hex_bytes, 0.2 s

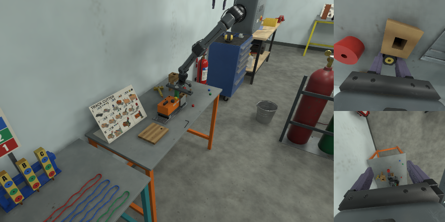R 488 352 2229, 0 100 0, 84 0 -55, 94. L 103 1060 1833, -18 98 10, -48 0 -88, 36. Base. Camera 1079, -1 57 82, 100 1 0

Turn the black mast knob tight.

800800800800800800000800800800800800800FF4800800800
